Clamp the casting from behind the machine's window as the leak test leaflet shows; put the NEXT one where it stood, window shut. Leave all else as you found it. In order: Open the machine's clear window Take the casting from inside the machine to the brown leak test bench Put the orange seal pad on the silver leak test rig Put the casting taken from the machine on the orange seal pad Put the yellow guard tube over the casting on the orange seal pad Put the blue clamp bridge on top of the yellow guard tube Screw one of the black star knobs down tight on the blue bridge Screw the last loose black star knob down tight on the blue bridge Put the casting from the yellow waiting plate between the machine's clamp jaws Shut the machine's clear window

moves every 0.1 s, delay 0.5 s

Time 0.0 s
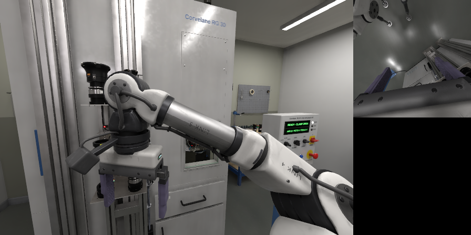C507 R478556305499600500402499520110e556541294 E512507

hold
B500499501
B501495503
B502489506
B504482509
B505477511
B506472514
B506468517
B507464519
B508461520
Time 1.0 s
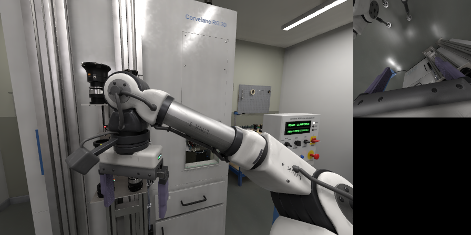C507 R478556305500600500402500520110e557541294 E512507

B509459521
B510457523
B510455523
B509455523
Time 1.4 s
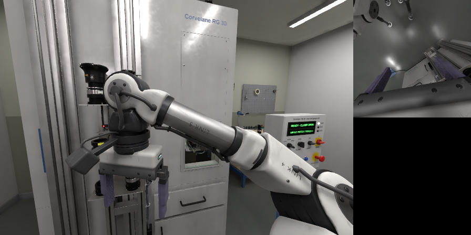C507 R478556305500600500402500520110e556541294 E512507

B509456523
B509457523
B509459522
B508462520
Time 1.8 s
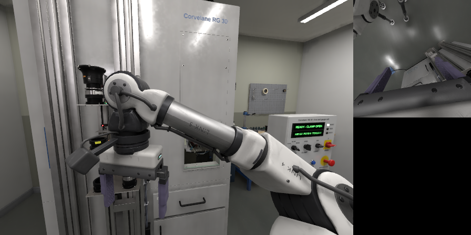C507 R478556305499600500402500520110e556541294 E512507

B507466518
B506469516
B506474513
B505479511
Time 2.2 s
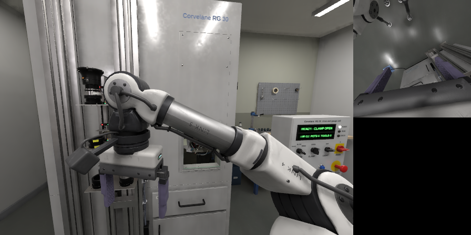C507 R478556305499600500402499520110e556541294 E512507

B503485508
B502490505
hold
B500496502
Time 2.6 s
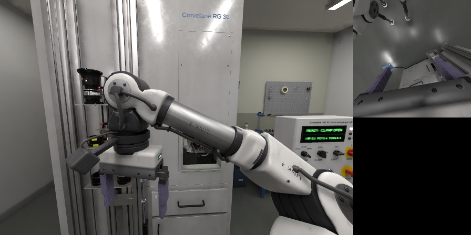C507 R478556305499600500402499520110e556541294 E512507

B499493504
B499487507
B499481509
B499476512
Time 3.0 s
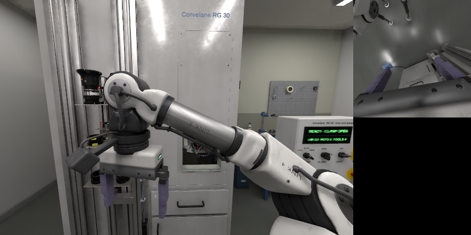C507 R478556305499600500402499520110e556541294 E512507

B498471515
B498467517
B498463519
B498460520
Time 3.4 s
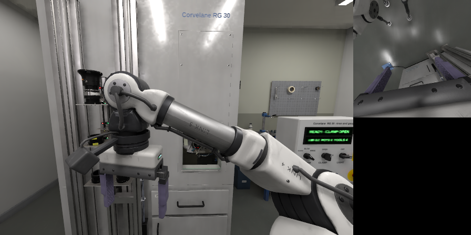C507 R478556305500600500402500520110e556541294 E512507

B498458521
B498457522
B498455523
B498455523
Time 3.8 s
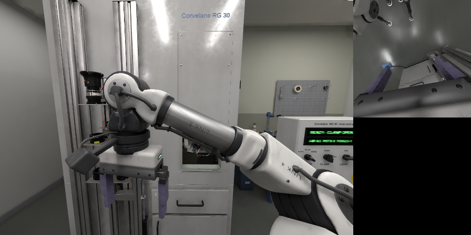C507 R478556305500600500402500520110e556541294 E512507

B498455523
B498456523
B498458522
B498461520
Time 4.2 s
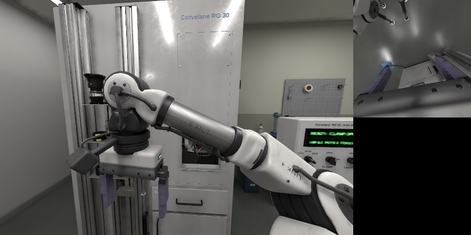C507 R478555305499600500402499520110e556541294 E512507

B498464518
B499467517
B499471515
B499476512
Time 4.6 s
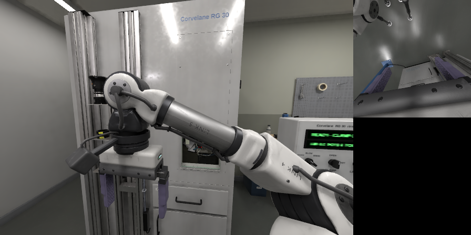C507 R478556305499600500402499520110e556541294 E512507

B499482509
B499487507
B499492504
hold
